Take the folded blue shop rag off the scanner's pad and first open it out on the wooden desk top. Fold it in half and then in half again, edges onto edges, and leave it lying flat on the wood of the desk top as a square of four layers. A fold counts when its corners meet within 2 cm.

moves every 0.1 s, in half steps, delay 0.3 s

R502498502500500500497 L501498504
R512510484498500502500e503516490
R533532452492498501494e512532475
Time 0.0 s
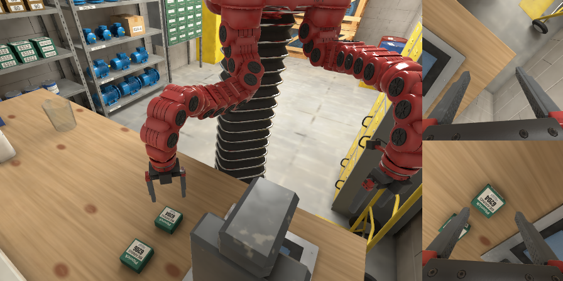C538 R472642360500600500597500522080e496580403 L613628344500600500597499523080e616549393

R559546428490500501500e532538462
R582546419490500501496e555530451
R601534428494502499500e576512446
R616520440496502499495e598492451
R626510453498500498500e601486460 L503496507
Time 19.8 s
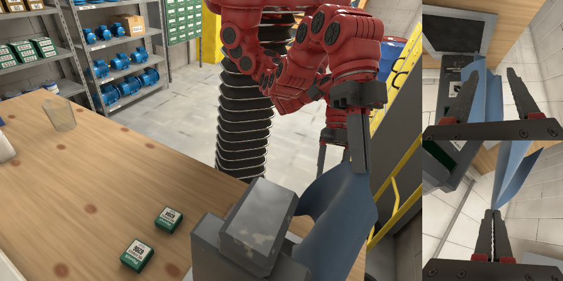C538 R566565316501571429594524526002e559553397 L588615356480567429596500472049e578595440

hold
hold
hold
hold
hold
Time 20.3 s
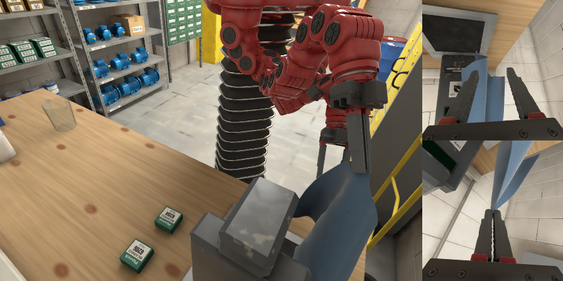C538 R566565316501571429594524526002e559553397 L588615356480567429596500472049e578595440

hold
hold
hold
hold
hold
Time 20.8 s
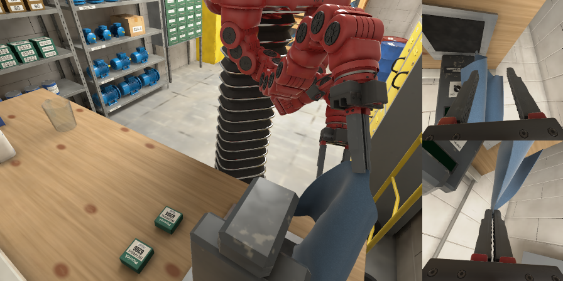C538 R566565316501571429594524526002e559553397 L588615356480567429596500472049e578595440

hold
hold
hold
hold
hold
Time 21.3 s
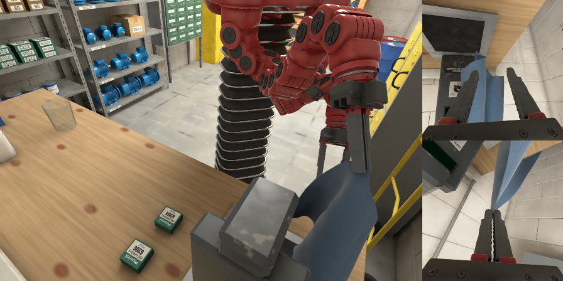C538 R566565316501571429594524526002e559553397 L588615356480567429596500472049e578595440

hold
hold
hold
hold
hold
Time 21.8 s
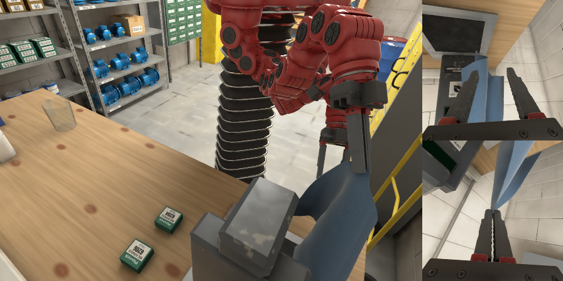C538 R566565316501571429594524526002e559553397 L588615356480567429596500472049e578595440

hold
hold
hold
hold
hold
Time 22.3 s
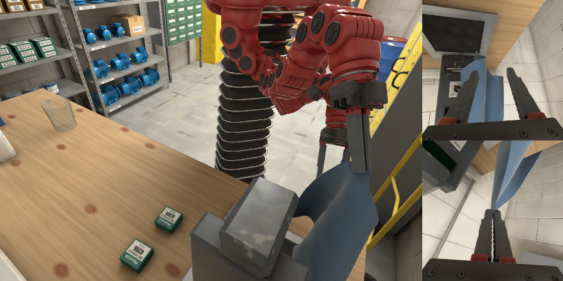C538 R566565316501571429594524526002e559553397 L588615356480567429596500472049e578595440

hold
hold
hold
hold
hold
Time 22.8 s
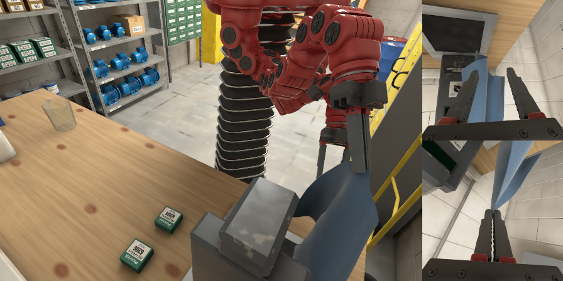C538 R566565316501571429594524526002e559553397 L588615356480567429596500472049e578595440

hold
hold
hold
hold
hold
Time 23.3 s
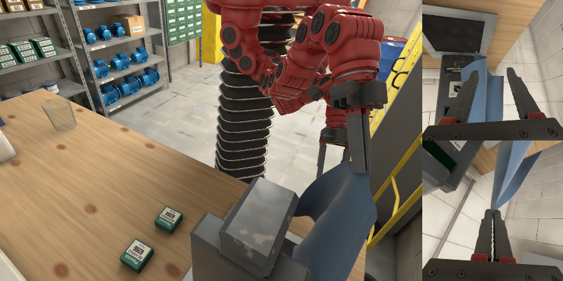C538 R566565316501571429594524526002e559553397 L588615356480567429596500472049e578595440

hold
hold
hold
hold
hold
hold
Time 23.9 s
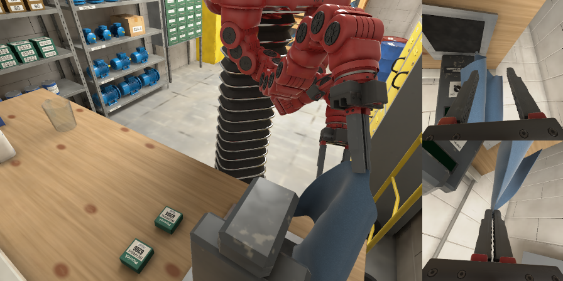C538 R566565316501571429594524526002e559553397 L588615356480567429596500472049e578595440

hold
L522510477492500501497
L538518449484502502493
L530512417475508504500e563536473
L512496401469512508496e567538467
L493488396468512510500
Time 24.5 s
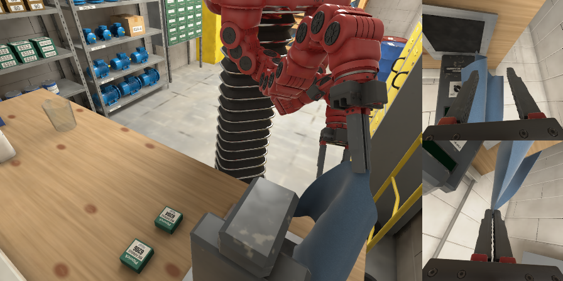C538 R566565316501571429594524526002e559553397 L588616356480567428596500472049e578595440

L487488397468510512500
L486496401472508512500
L487506407478506513500
L485512419
L482514429
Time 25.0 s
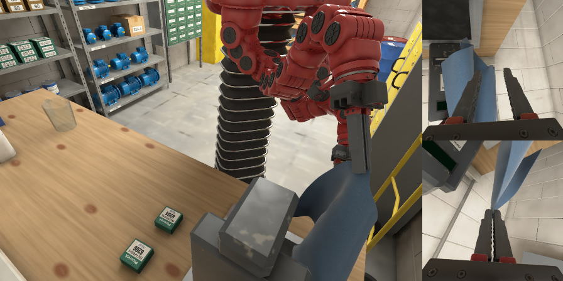C538 R566565316501571429594524526002e559553397 L591617338473554420594498467038e589601433

L479514434
L477510436
L479512438498500502500
L478512444
L486508460
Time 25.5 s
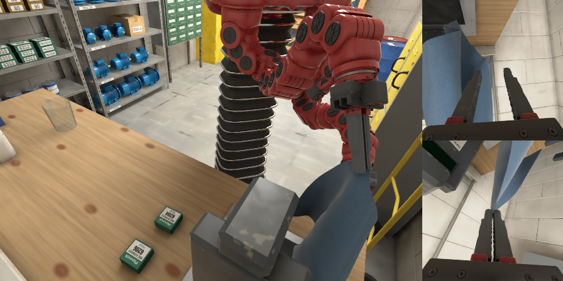C538 R566565316501571429593524526002e559553397 L587619322468545417593500464038e598603426

hold
L501500492
hold
hold
hold
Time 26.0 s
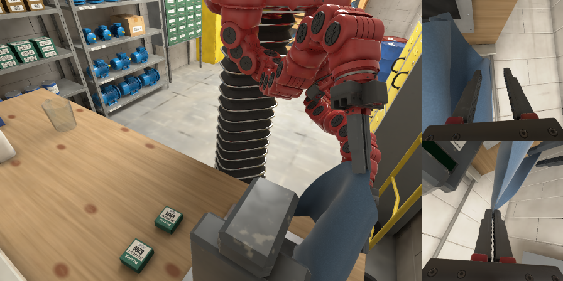C538 R566565316501571429594524526002e559553397 L583621311468544416593500464038e605601418

hold
hold
hold
L499496504500500500493
L497498504
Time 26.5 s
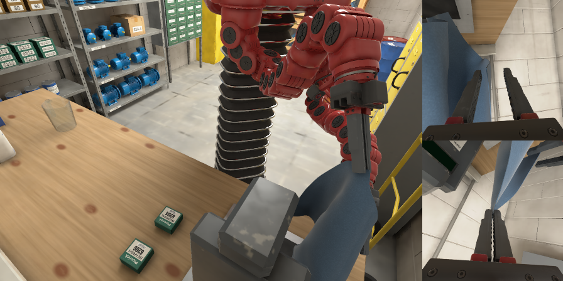C538 R566565316501571429593524526002e559553397 L583621311467544416593500464038e606601418

hold
L495500503500500500493
hold
L497498506498500500493
L497498506
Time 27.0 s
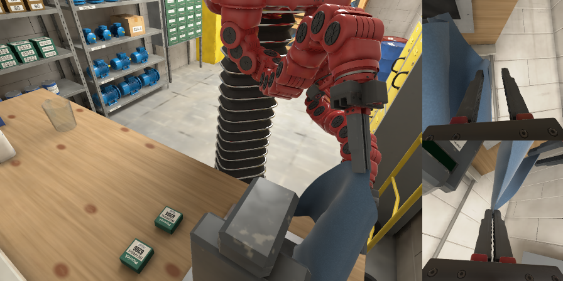C538 R566565316501571429594524526002e559553397 L583621311467544416593501464026e606601418

L497498506500500500493
L497498504500500500500
L497498504500500500496
hold
L497498504500500500497
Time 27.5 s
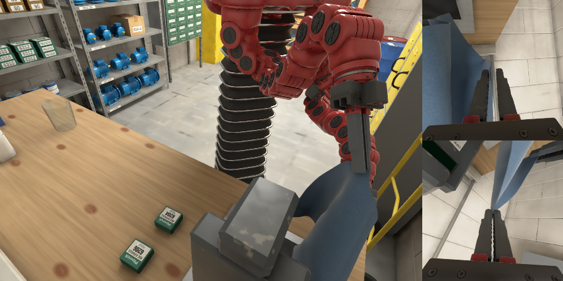C538 R566565316501571429594524526002e559553397 L583622312467544416593500464012e605601418

hold
L500496502
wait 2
L500498502500500500504
R493498505498498502500 L499492504498502498500
R472496514489490506500 L495474507499506494500
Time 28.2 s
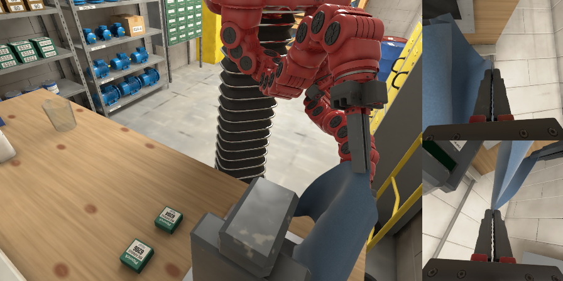C538 R566565316501571429594524526002e559553397 L582622312467544416593500464002e605601418

R446496527478482513500e369550509 L492454511498512488500
R424498540471472518500e310554517 L488434514497518479500
R414504548473466522500e284552524 L486424516496522475500
R411514556477462523500e289544522 L485416518494526469500
R407516559481464521500e302536530 L485414520495528467500
R400516562485470520500e318526543 L481410521493530465500
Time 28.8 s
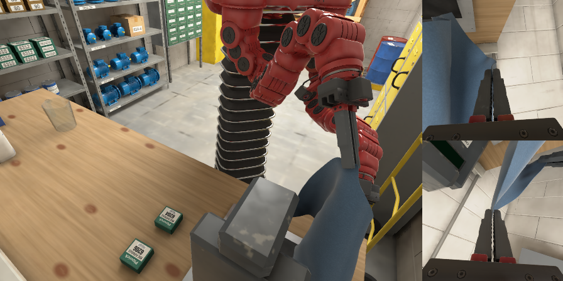C538 R561564318502564423591531528002e545558398 L582617313466545417591496460002e604599418

R390514563489476521500e332516557 L474410525493530463500
R380514564493484523500e351506563 L459416531491534462500e491446478
R374514561496488526500e369500566 L444422536493534465500e481448481
R366516558502492531500 L425430542493538467500
R363518555505496533500 L409440545494538469500
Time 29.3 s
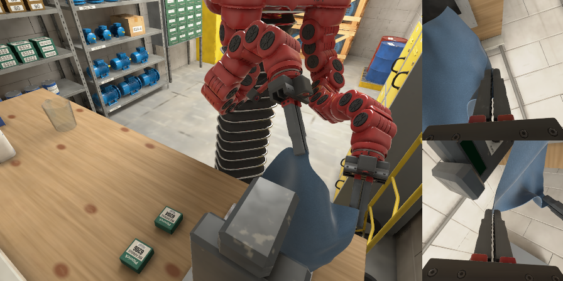C538 R543566328509553416578549539002e508564405 L579602316462549422580475446002e604588416

R359520550507498535500 L396452550494540471500
R357520550509500536500 L389458553494538473500e454458493
R357522550509500536500 L387460554494538475500e452462493
R359520550511500536500 L385460554493536477500
R359520550511500536500 L385462554491536478500
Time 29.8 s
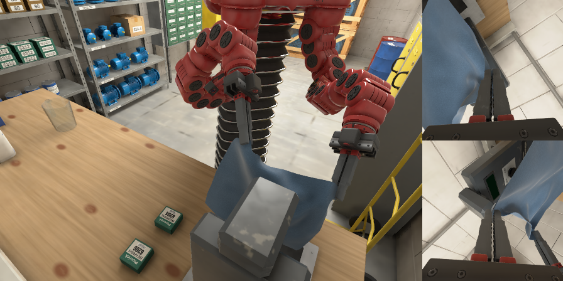C538 R519569338504554416565562543002e486563418 L565589323456555429558457431002e599578414

R362520549511500536500 L383464554491534480500e449466501
R361520551511502538500 L381466554488534482500e445472502
R361518551509504538500 L379470551488532482500e441474504
R361516553509504538500e461512561 L374476549486530484500e442474508
R363512553511506536500e464520551 L368484544484526486500
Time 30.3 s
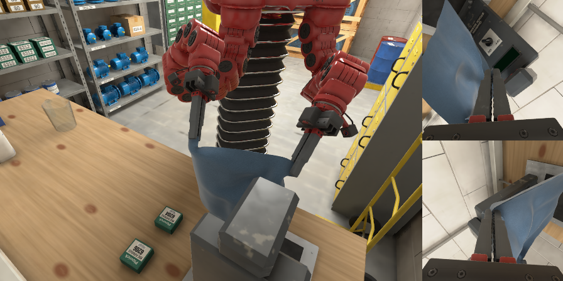C538 R492573347491559420549573548002e472563431 L543583332449559438533446422002e589571414

R362510557511506536500e465520549 L365490539483524490500
R364510557513508536500 L361496537481522491500
R364510557513508534500e473520547 L358502534481522493500
R361514551516508533500 L359500528480520495500
R363512553516510531500e481526534 L358504530480520497500
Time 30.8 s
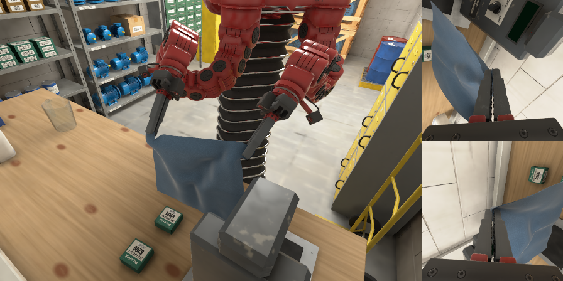C538 R466577356475560424533579552002e464565443 L519579341444560443512437423002e578566416

R364512557516512527500e482524526 L358506532480518499500
R366514560517512525500e482526526 L358506534480518501500
R368516562515512522500e483530520 L358512534480516501500
R370520564516512518500e481530519 L360514534479514503500
R372524564514512516500e483528520 L362520533479512505500
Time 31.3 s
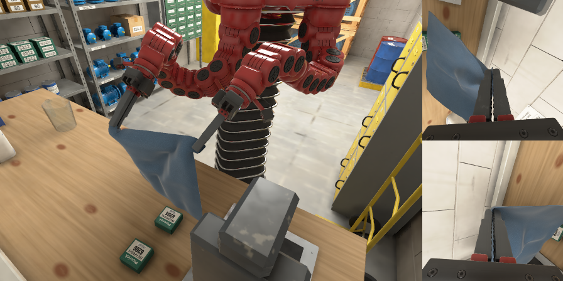C538 R440580366459560432520579558002e459569451 L492580346439556444499428430002e567561417

R373528567514512514500e482532516 L362522535478512509500e401488528
R377528565512510512500e484530516 L366524533480510511500e394512531
R388528561512508512500 L378524531480508511500e396522536
R405526553511504510500 L395524527480504511500e404522537
R438520540e492516513 L430518520e431516532
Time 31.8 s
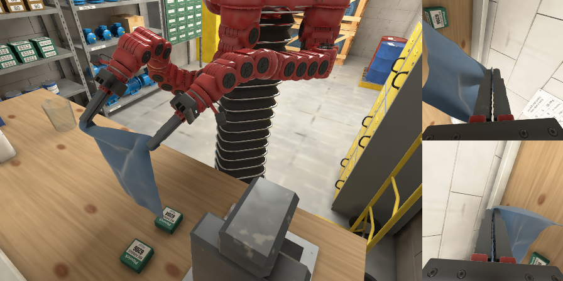C538 R415584378448561441515575564002e456574456 L465584352433548444493420440002e552555419

L462506513491500507500e457508520
Le478504511
Re502500500
hold
hold
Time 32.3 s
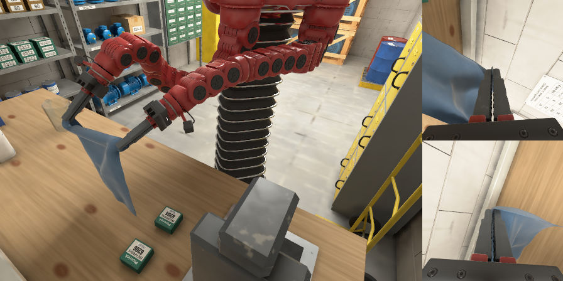C538 R398589386443562446513571569003e453578458 L446589356428538442496414449002e536558425

hold
hold
hold
hold
R506496501 L505496505
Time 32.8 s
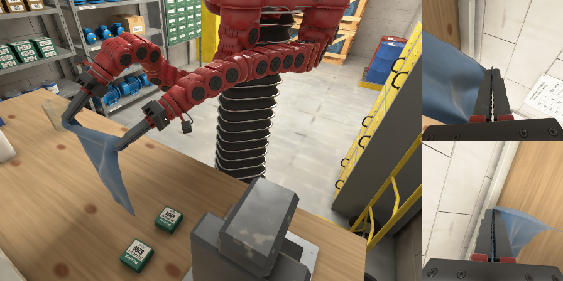C538 R398589387442562446513572569003e453578459 L445589356428537442497414449002e535557426

hold
hold
hold
hold
hold
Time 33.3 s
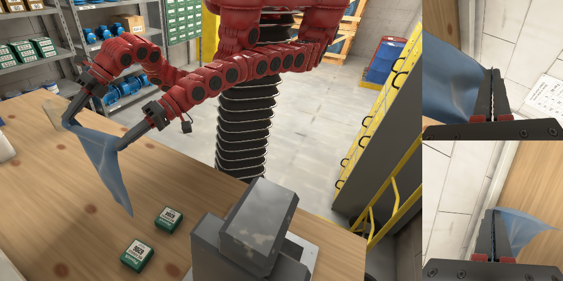C538 R398589387442562447513572569003e453578459 L445589356428537442497414449002e535557426

hold
hold
hold
hold
hold
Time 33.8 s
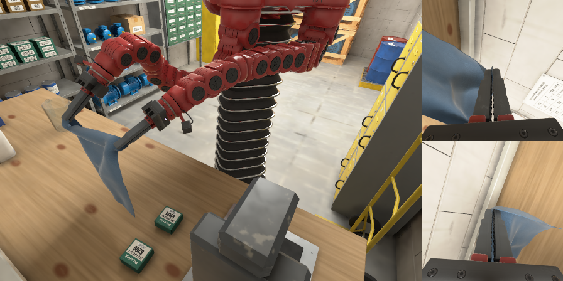C538 R398589386442562446513572569002e453578458 L445589356428537442497414449002e535557426

hold
hold
hold
hold
hold
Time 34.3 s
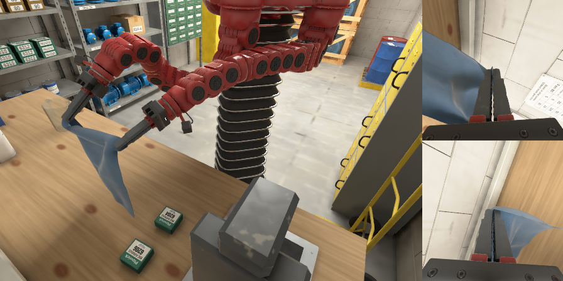C538 R398589386442562446513572569002e453578458 L445589356428537442497414449002e535557426

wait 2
R501508504497498490500 L505508507
R501522504495498479500 L505522507500500498500
R501532504491496466500 L505534507
R501538504488496460500 L505538505502500498500e496552501
R501538504484496455500 L505540505e497550504
R504538503483496453500 L505540507e497544504
R501540504483496453500 L505538505e495536503
R504540503483496453500 L505540505e495534507
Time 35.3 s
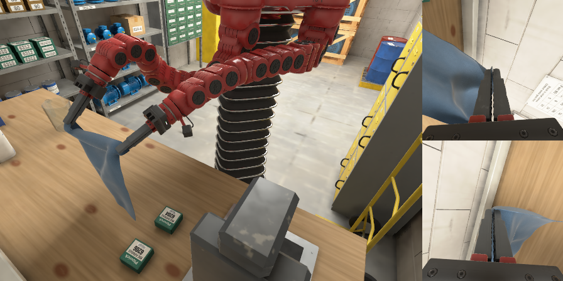C538 R398593387452567443521572566002e451579458 L445593356428538442496414448002e535560426

R503540505482498457500 L505540505498500502500
R504538503479498461500 L503540507495500503500
R503538505479500465500 L505540505e497538508
R505538507480500469500 L507540509499500504500e499532504
R513536520485498476500 L513536522504502499500e512532502
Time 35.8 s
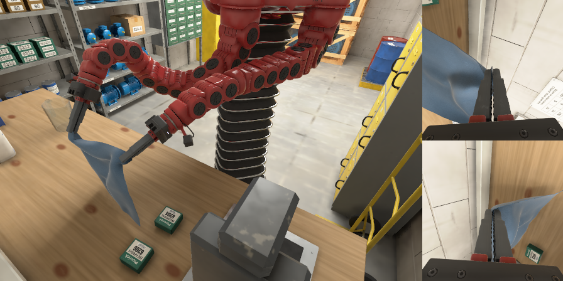C538 R398601387475571434541569559002e445581459 L446601357428539443496415448002e535569426

R521532535491496480500 L523532538509504495500e530538504
R531530551496492485500 L533530553513506494500e541544508
R544534573500488488500 L546536575522508491500e547550521
R559542593504482488500 L557540595528512488500e546554535
R567552611505480493500 L565550608533514484500e541558550
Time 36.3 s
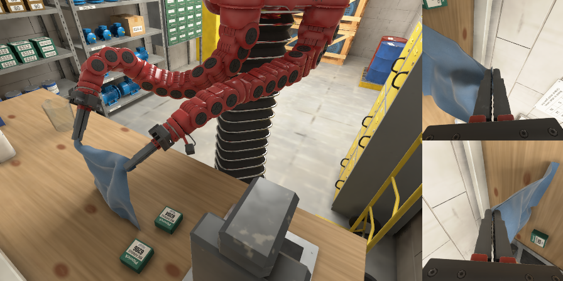C538 R399609388489567426554566552002e443586463 L447609358428539443495415447002e537578428

R570560615507478497500 L570558615535514483500e530558561
R568570615510480501500 L569570611533512482500e519560567
R567582609512480502500 L567582609529510482500
R566588604514482502500 L564592606525508479500
R564594602514482502500 L562598604523506479500
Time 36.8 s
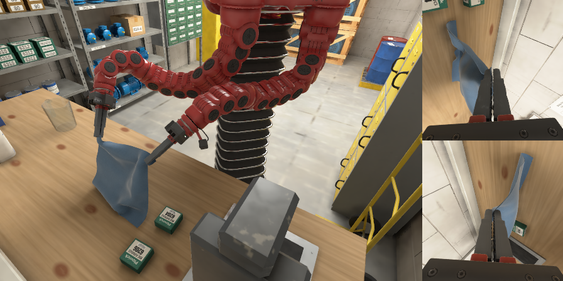C538 R409617404500568427553562558002e446593479 L457617374428553455486425435002e545591436

R562596602514482504500e556534573 L560602602523504479500
R562598600514484504500e558526573 L558600599523502479500
R561600598514486502500 L558602599523502479500
R561600596516486502500 L556606599523500479500
R557600593516488500500 L555602595521498479500
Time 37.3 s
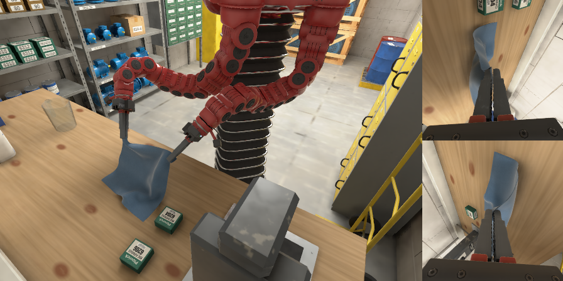C538 R421634423506574433544558568002e455602494 L470634393433567468475439425002e547602451

R556598591516488498500 L553604593521498479500
R551590580514488498500 L549594584519496481500
R543576569514486498500 L541576568517496482500
R538564558517482496500 L534566559514494484500
R533556551521480497500 L529556553512494486500e506510531
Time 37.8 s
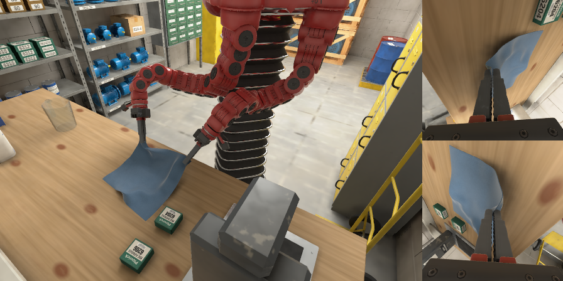C538 R432653441511580441538552577002e466608507 L480653411442579478469454417002e549612464

R523538538519484497500 L523540540508496489500
R515522524
hold
hold
L502500502
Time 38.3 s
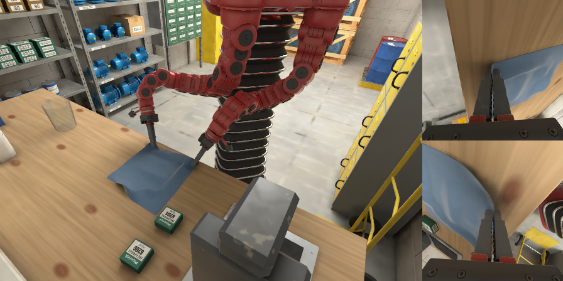C538 R439666452518585451530543585002e470611508 L487666422451586484468465412002e550616472

hold
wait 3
R500498502 L504498501
hold
hold
R500498500
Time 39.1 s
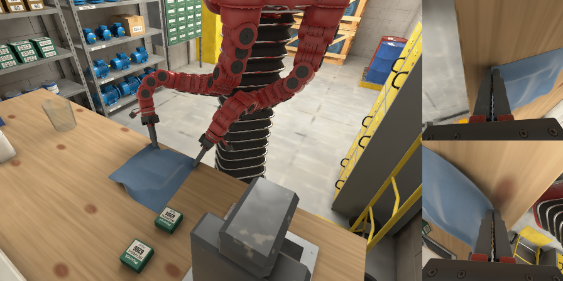C538 R440668453519587454529540587002e470610508 L488668423452586484467466412002e550616473

hold
hold
hold
R502498502500500500513 L502498502500500500514
hold
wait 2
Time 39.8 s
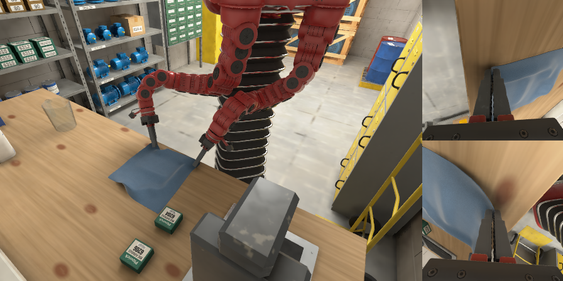C538 R439668453520587454529540587002e470610507 L488668423452586484467466412002e551616472

R499494506497500504516 L504496503504502501515
R498488514495498509500 L511490506512508504500
R495484521494496515511 L517484507514516502511
R494482525497492522500 L521480509512524500500
R494484525500490526506e527498526 L519480509507530495505
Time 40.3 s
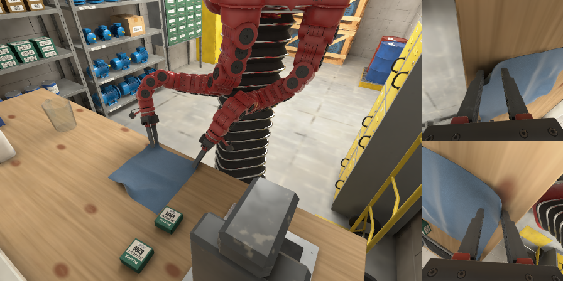C538 R439668453519586454528540587031e470610508 L488668423452587485467467412031e551616472

R495484523504486529500e525500520 L517484509501534490500
R495488518504486525500e520506513 L511486506498532488500
R496490514504490517500
L506494503499514494500
hold
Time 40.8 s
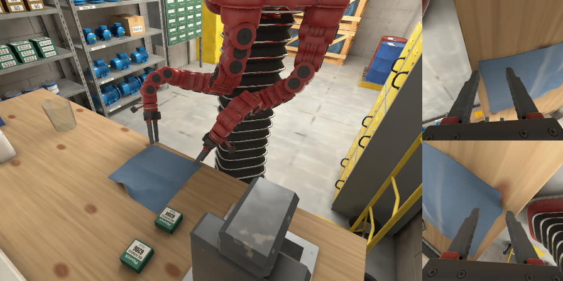C538 R438665457509588454517544588046e474609513 L491665424453588498453472416046e552614466

R502498502 L504498503500502500500
L502498502
hold
R502494502 L502494502
R502482502e498484498 L502480502e500482500
R502464502e498466498 L502462502e500464500
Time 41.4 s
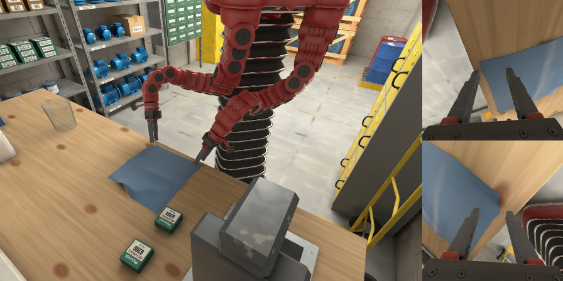C538 R437664458505589455511544589046e476609514 L492664425456590501445474421046e551613463

R502444502e498448498 L502444502e498446498
R502436502e498440498 L502436502e498438498
R502436502e498440498 L502438502e500438498
R502450500e498450498 L502450502e500448498
R502468500
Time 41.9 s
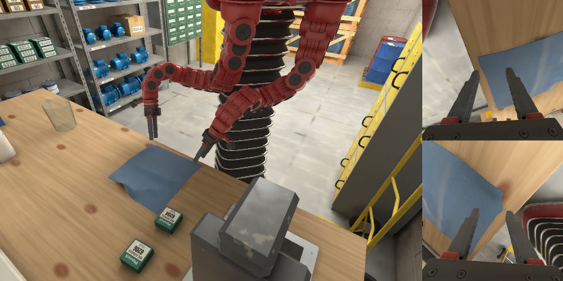C538 R437659458506589455511544589046e476606514 L492659425456590501445473421046e551609463

hold
hold
hold
hold
R504506501504506499497 L497506504505500495497
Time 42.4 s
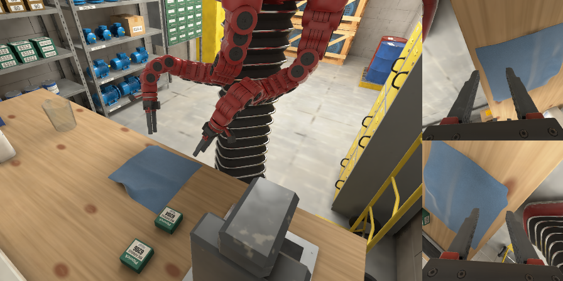C538 R437652458506589455511544589046e476597513 L492652425456590501445474421046e551600463

R506514499511514495500 L497514506512500488495
R508522497517522494500e501506480 L495522507517500478500
R509526495523528495495 L495524507518498472500
R511528494525530496500 L495524507516498470500
R511528494527532496500e499506465 L499526510513496467495
R511526495529534496500e497506463 L499526508507494469500
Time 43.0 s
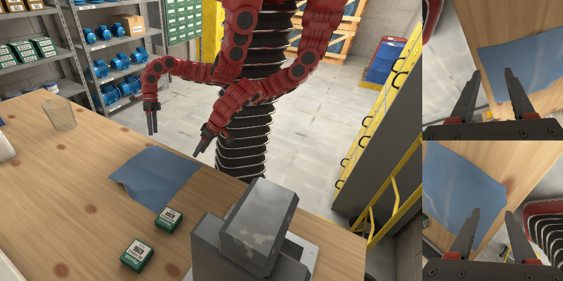C538 R438654458505591459517540590043e476597512 L491654425460592505444480420041e550599460

R509526495529536498495 L501526510501492468500
R509528495530534500500 L501528510492492469500
R509530495532530501500 L497528510486492472496
R510532497532526501500 L497530508479494475500
R508536499530522500500 L499534508477496477500
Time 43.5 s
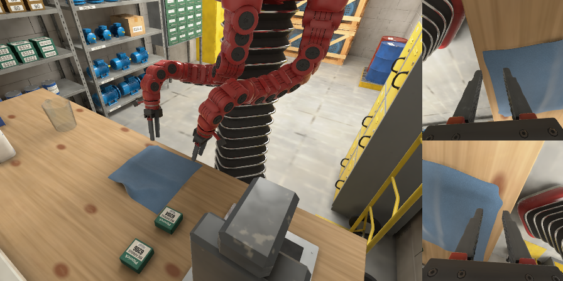C538 R440659457501597475537523590033e476598506 L490660426479597511444498417036e544591448

R508540501522514499500 L499538506480498483500
R506540501514508500500 L500538502
R504530501 L501530504
hold
R502504502
